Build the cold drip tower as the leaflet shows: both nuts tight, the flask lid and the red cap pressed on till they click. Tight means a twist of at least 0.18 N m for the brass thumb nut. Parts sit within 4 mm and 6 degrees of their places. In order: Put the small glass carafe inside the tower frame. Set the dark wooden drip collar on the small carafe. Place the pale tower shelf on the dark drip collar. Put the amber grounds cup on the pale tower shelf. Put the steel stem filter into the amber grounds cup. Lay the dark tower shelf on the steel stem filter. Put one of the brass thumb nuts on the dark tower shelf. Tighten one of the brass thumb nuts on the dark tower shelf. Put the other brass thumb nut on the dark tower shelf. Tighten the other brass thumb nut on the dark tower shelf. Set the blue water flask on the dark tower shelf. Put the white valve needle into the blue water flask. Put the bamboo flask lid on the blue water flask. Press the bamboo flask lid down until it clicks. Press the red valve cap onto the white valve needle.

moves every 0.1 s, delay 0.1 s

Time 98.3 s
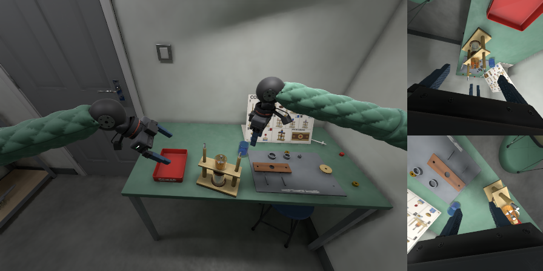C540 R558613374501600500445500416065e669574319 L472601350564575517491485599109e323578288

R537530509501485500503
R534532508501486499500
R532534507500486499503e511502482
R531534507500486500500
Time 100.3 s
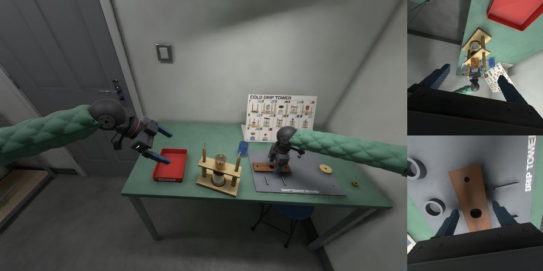C540 R594670384501600500495500400076e681581297 L471601350564575517491485599109e323578288

hold
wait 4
R498498499
hold
hold
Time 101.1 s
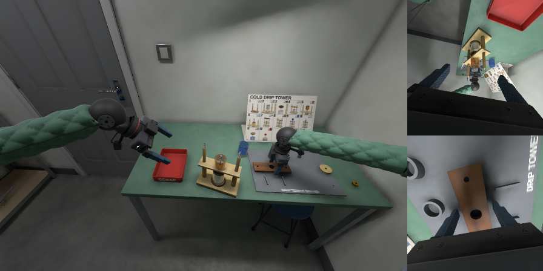C540 R594671384501600500495500400076e681582297 L471601350564575517491485599109e323578288

hold
R499498499500500500460
R500498499500500500460
R500498499500500500460
hold
R499498499
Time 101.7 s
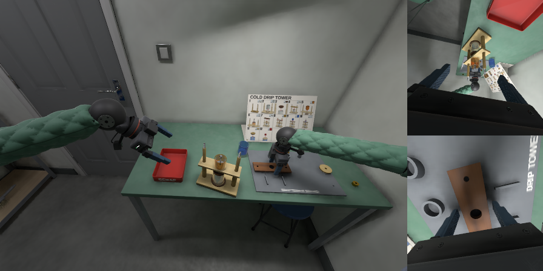C540 R594671384501600500495500400076e681582297 L471601350564575517491485599109e323578288

R499498499500500500460
R499498499500500500490
R499498499501500500490
R499498499501500500490
hold
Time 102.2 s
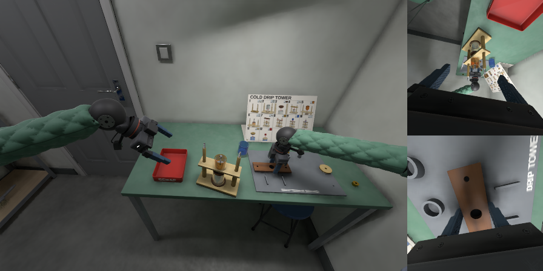C540 R594671384501600500495500400057e681582297 L471601350564575517491485599109e323578288

hold
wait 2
R500493500
R500487500
R499479499
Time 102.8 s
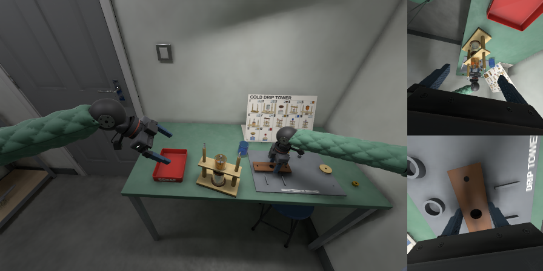C540 R594669384501600501495501400057e681582297 L471601350564575517491485599109e323578288

R498474498
R497468498
R496464497500501500500
R494458496500503500500
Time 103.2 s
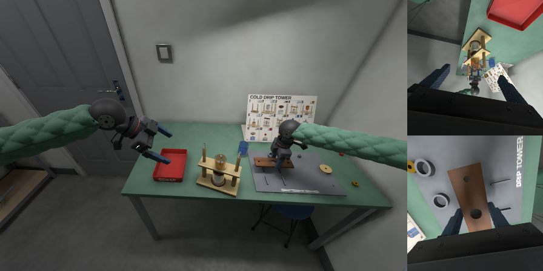C540 R593659383501600501495501400057e682579296 L471601350564575517491485599109e323578288

R492453494499504500500
R492451494499503500500
R492449494500503500500e499489505
R491449494500504500500e498489507
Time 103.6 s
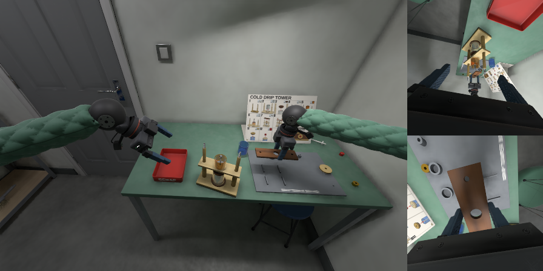C540 R591640382501600500490500400057e683575295 L471601350564575517491485599109e323578288

R491449495500504500500e497490509
R489448495500504500500e496492511
R486450494500504500500e494493514
R478456491499504500500e490496520
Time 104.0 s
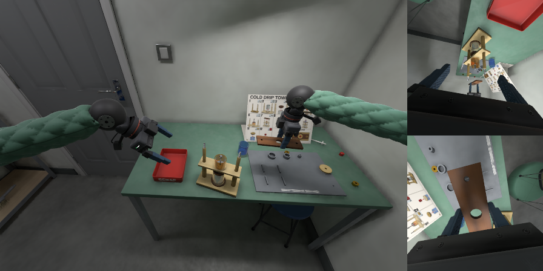C540 R587620380501600501484501401057e683569296 L471601350564575517491485599109e323578288

R468461489500504500500e487498526
R459474489500504500500e481502534
R453484487500504500500e477506538
R450492487500504500500e475509539
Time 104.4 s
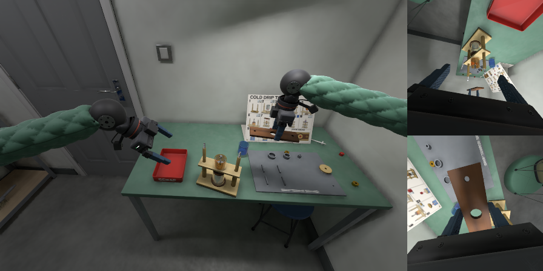C540 R573606376501600501478501402057e679568304 L471601350564575517491485599109e323578288

R449497486500504500500e474507539
R450500486500504500500e470509540
R451500487500504500500e469511539
R451499486500503501500e467510538
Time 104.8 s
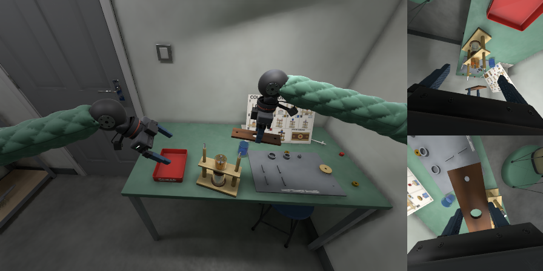C540 R553606371501600501473501404057e669570319 L472602350564575517491485599109e323578288

R454498487500503501500e466506536
R457498488500503500500
R462498490500503500500
R467499491
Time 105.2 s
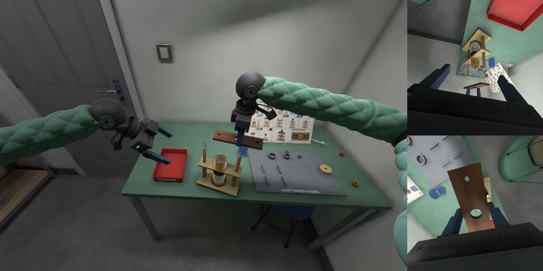C540 R535606366501600500468501405057e656573333 L472601350564575517491485599109e324578288

R473500492500502501500
R479501493500502501500
R484503494500502500500
R490507496
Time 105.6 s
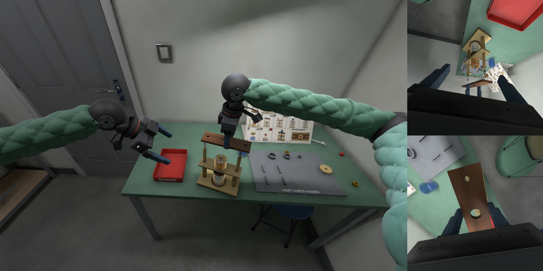C540 R524607363501600500466501406057e647575341 L472601350564575517491485599109e324578288

R494510497
R498510498
R500507499
R501503499
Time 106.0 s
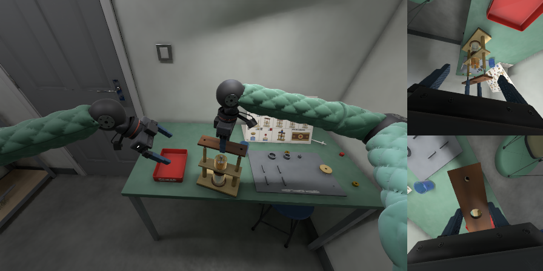C540 R522611362501600500465501406057e644577343 L472601350564575517491485599109e324578288

hold
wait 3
R501499499
R502499499
hold
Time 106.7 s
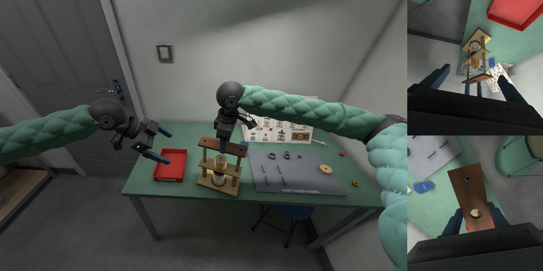C540 R522612362501600500465501406057e644578343 L472601350564575517491485599109e324578288

hold
hold
R500500499
R500501500
R500501500
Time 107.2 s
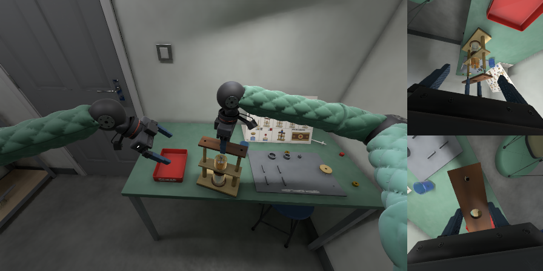C540 R522612362501600500465501406057e644578343 L472601350564575517491485599109e324578288

R500501499
hold
R501501499
R501501499
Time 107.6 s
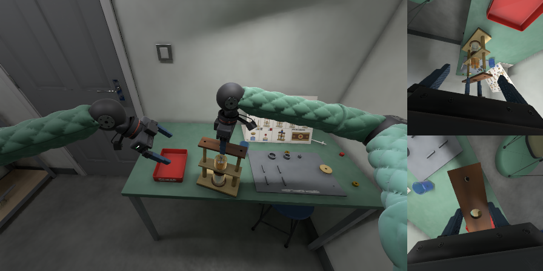C540 R522613363501600500465501406057e644579343 L472601350564575517491485599109e324578288

hold
R500500499
R500501499
R500502499
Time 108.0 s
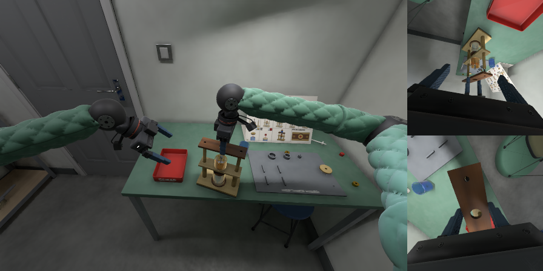C540 R522614363501600500465501406057e645579343 L472601350564575517491485599109e324578288

R501503499
R501503499
R500503499
R500503499
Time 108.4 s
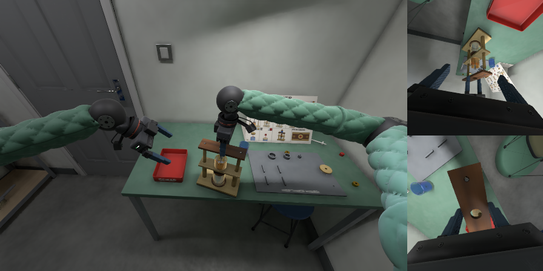C540 R522616363501600500465501406057e645580342 L472601350564575517491485599109e324578288

R500503499
R501503499
R501503499
R501503499
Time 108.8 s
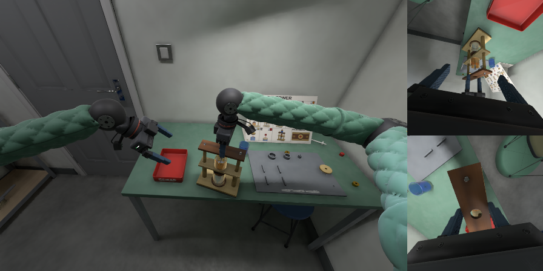C540 R522618363501600500465501406057e645581342 L472601350564575517491485599109e324578288

hold
R500501499
R500501499
hold
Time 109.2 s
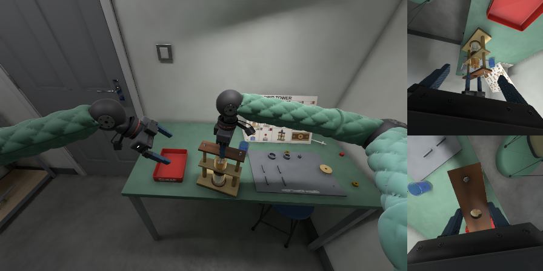C540 R522619363501600500465501406057e645581342 L472601350564575517491485599109e324578288

R501500499
R501500499
R501501499
hold
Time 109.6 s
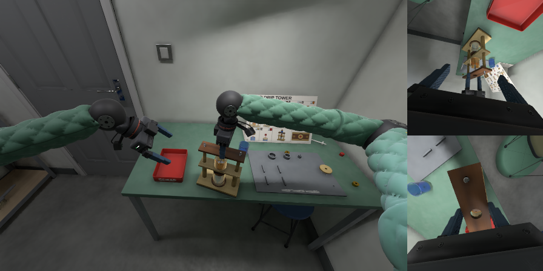C540 R522619363501600500465501406057e645582342 L472601350564575517491485599109e324578288

R500501499
hold
R500502498
R500499499
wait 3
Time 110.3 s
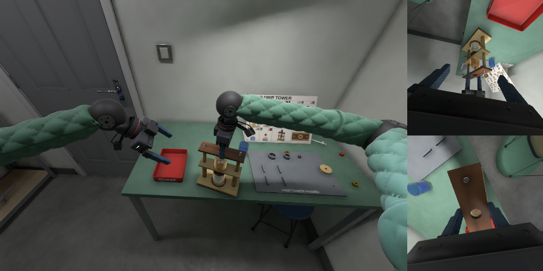C540 R522620363501600500465501406057e645582342 L472602350564575517491485599109e324578288

hold
hold
R501499498500500500517
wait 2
R500499499
hold
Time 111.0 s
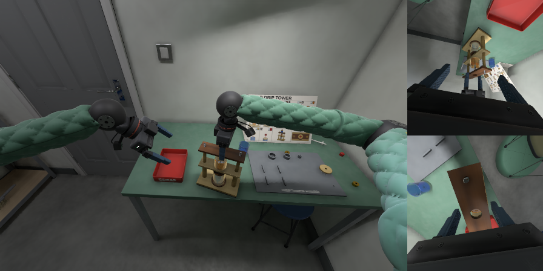C540 R522620363501600500465501406070e645582342 L472601350564575517491485599109e324578288

hold
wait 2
R500494499
R500488499
R501480499
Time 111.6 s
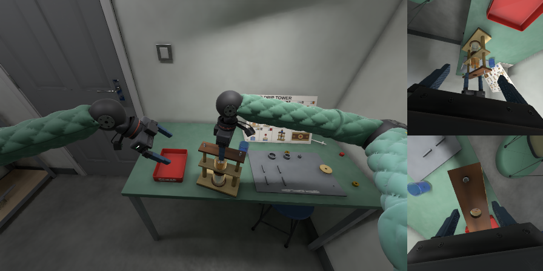C540 R522619363501600500465501406074e645582342 L472601350564575517491485599109e324578288

R502474498
R508469498
R517470499500501500495
R532481499500503500500
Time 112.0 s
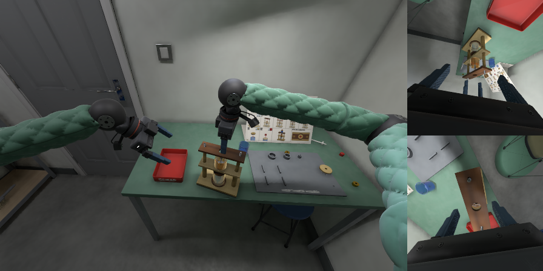C540 R523610362501600500465501406074e645578342 L472601350564575517491485599109e324578288

R544493498500504501491
R550502497500505501500
R551505497500505500497
R550507498500505500500e535493459
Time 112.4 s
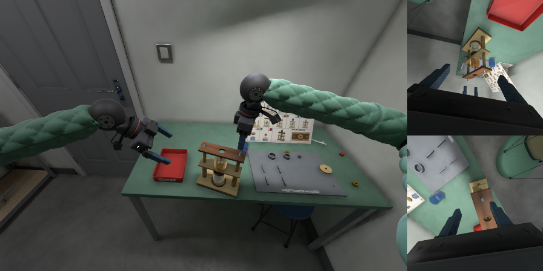C540 R539606362500600500460500408065e659574330 L472601350564575517491485599109e324578288

R548508499500504500500
R549509499500504500500
R548511498500504500496
R547512498500505499500
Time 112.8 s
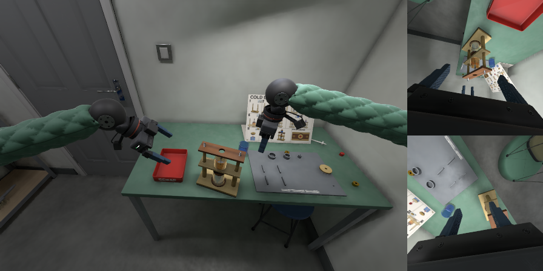C540 R562610362500600500454500411058e674571312 L472601350564575517491485599109e323578288

R547512498500505499500
R546512498500505500500
R547513498500506500500
R545513498500505500500
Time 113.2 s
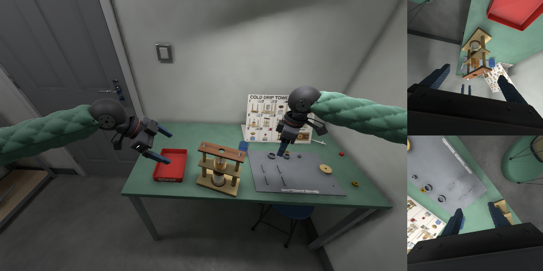C540 R581616362500600500448500415058e685568292 L471601350564575517491485599109e323578288

R545514499500505499497
R546515499500505499500
R545514499500505500500
R546514498500505500500
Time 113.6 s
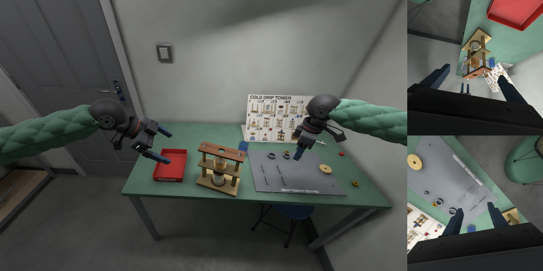C540 R600622362500600500442500419055e691564276 L471601350564575517491485599109e323578288

R545514498500505500500
R546514498500505500500
R547513499501505499500
R547513499501505499497
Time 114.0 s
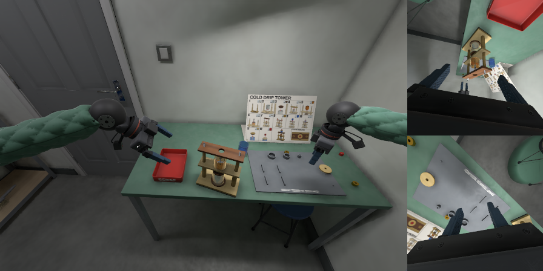C540 R619629362500600499436499423055e694558262 L471601350564575517491485599109e323578289

R546514499500505500500
R545515498500505500500
R546515497500505500500e502496486
R546514497500505499500
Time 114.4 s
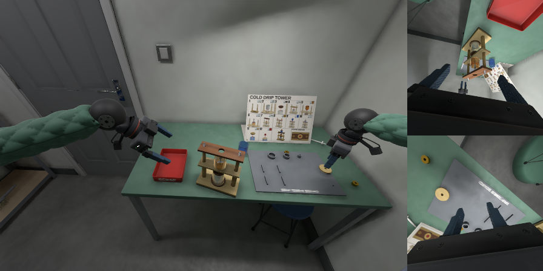C540 R639636362500600499431499428052e695553252 L471601351564575517491485599109e323578289

R546513499501505499500
R546514498501505499500
R547514499501505500497
R545514499500505500500
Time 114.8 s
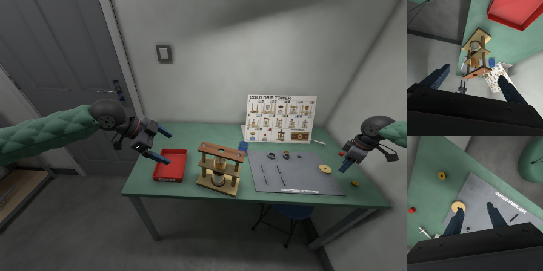C540 R658642361500600500426500433052e696551246 L471602351564575517491485599109e323578289

R544514499500505500500
R541514499500505499500
R537514498500504499500
R530515498500504499500
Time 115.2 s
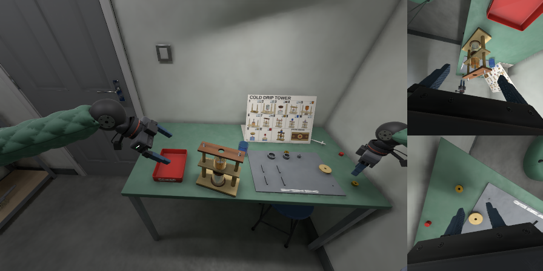C540 R676649362500600499421500438049e695549244 L471602351564575517491485599109e322578289

R524515498
R518517499501502500500
R514519499
R510521499
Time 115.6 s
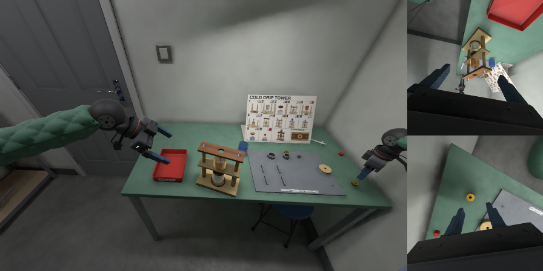C540 R686657361500600500419500442049e695549245 L471602351564575517491485599109e322578288

R505522500
R503524499
R501523499
R500520499
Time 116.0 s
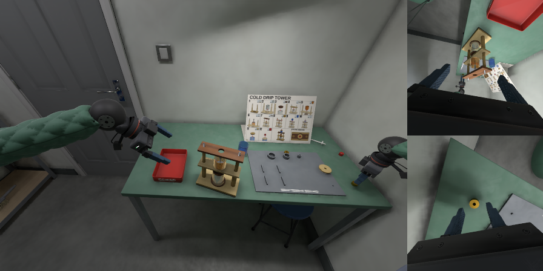C540 R688667361500600500419500442049e695552248 L471602351564575517491485599109e322578288

R500517500
R500513499
R500508499
R500503499
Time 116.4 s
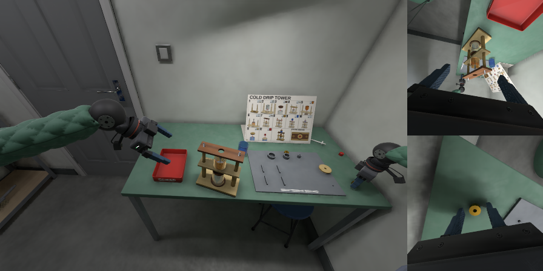C540 R689674361500600500419500441049e695554251 L471602351564575517491485599109e322578288

hold
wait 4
R498497499
hold
hold
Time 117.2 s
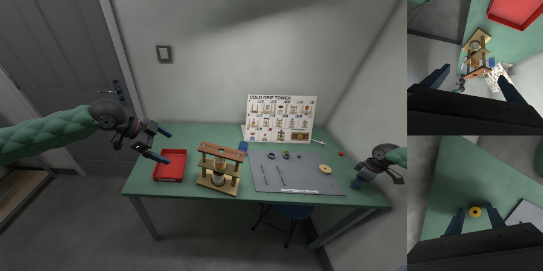C540 R689675361500600500419500442049e695554252 L471602351564575517491485599109e322578288

R499498499
hold
R499498499500500500492
R499498500
R500498500
R500498500
R500498499500500500492
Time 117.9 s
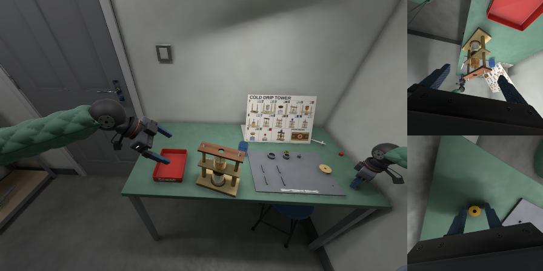C540 R688675362500600500419500442041e695554252 L471602351564575517491485599109e322578288

R499498499
R499498499500500499492
hold
R499498499500500500492
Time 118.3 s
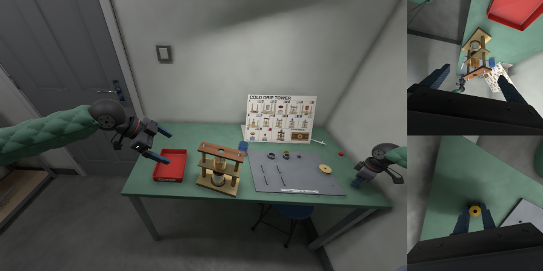C540 R688675362500600500419500442025e695554252 L471602351564575517491485599109e322578288

hold
hold
hold
R499493499
R498488500
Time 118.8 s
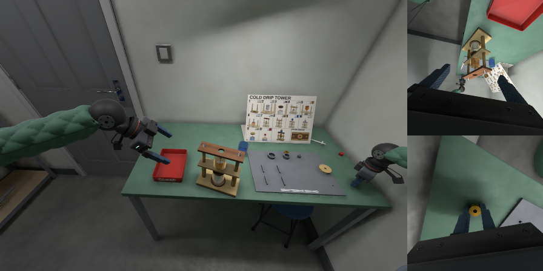C540 R688675362500600500419500442024e695554252 L471602351564575517491485599109e322578288

R497479500
R495472500e501499494
R493464500e501500492
R489459501500499500500
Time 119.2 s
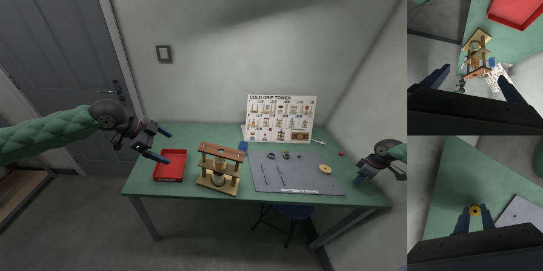C540 R687668362500600500419500442024e695553249 L471602351564575517491485599109e322578288

R481459502500494500500
R474461503500488500500
R466464504500484500500
R461468505500483500500
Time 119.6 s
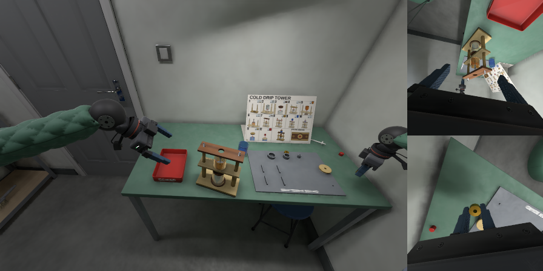C540 R681652363500600500424500435024e695551245 L471602351564575517491485599109e322578288

R459471506500482500500
R459472506500482500500
R459472505500482500500
R459472505500482501500
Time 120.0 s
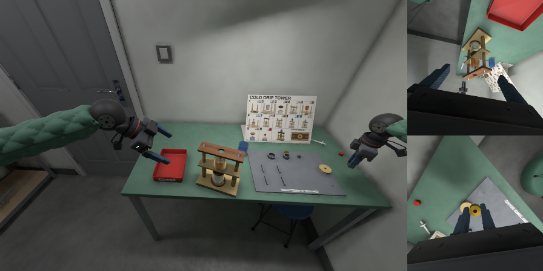C540 R664640366501600500443501418024e696551247 L471602351564575517491485599109e323578288

R458473505500482501500
R455473505500482500500
R454476503500483500500
R454479503499483500500
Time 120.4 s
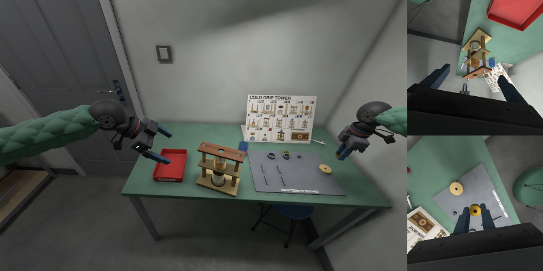C540 R647630368500600500466501406024e695553252 L471602351564575517491485599109e323578288

R454482503500482500500
R454485502500482500500
R453487501500482500500
R452489500500483500500
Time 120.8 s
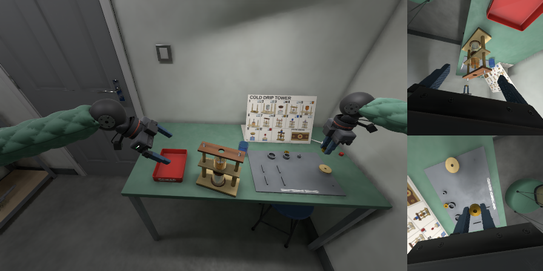C540 R628623369501600500490500400024e694557261 L471602351564575517491485599109e323578288

R450489500500482501500
R450490500500483501500
R450491500500483500500e488512542
R450491499500483500500e487512541
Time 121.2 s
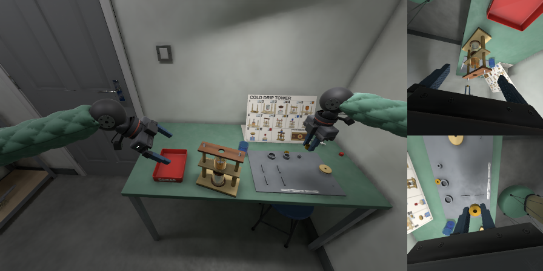C540 R611619370500600500513500401024e691562273 L471602350564575517491485599109e323578288

R450490499500482500500
R450491499500482500500
R451490500500483500500
R449490500500483500500
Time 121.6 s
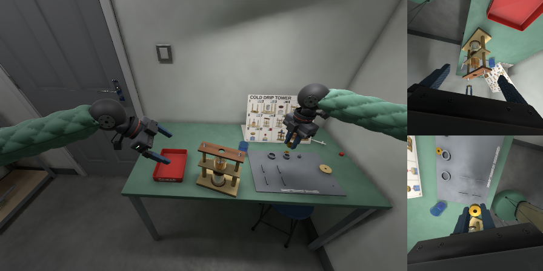C540 R588616369500600500540500408024e686567289 L471602350564575517491485599109e323578288

R449490499500482500500
R449491499500482501500e472510547
R449490499500483501500e470508547
R449490499500483500500e467508548
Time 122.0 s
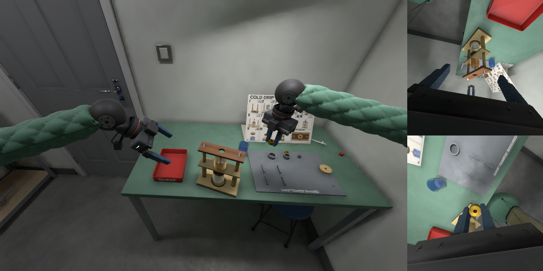C540 R568612369500600500561500421024e677572307 L471602350564575517491485599109e323578288

R450490499500483500500e465510546
R449489499500482500500e463506546
R449490498500482500500
R450490499501483500500
